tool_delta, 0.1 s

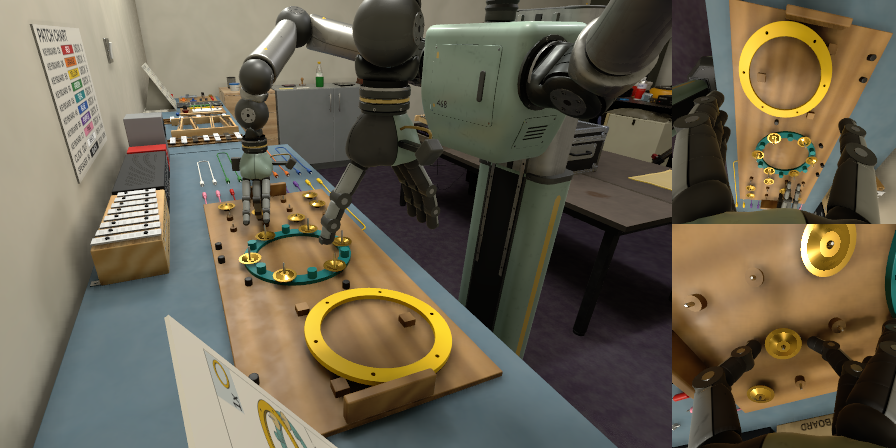R -192 390 906, 0 100 -3, 9 -3 -100, 54, tips 0 -36 145, 23 102 129, 0 35 147, -23 98 133. L 57 226 478, 0 100 0, -90 0 -43, 126, tips 0 76 145, 23 -74 147, 0 -74 147, -23 -74 147. Base. Camera 1239, 0 43 90, 100 0 0

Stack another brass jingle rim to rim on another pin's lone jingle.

R500500500500500500496t500504500i500500500m500496500r500504496 L500500500 B500500500
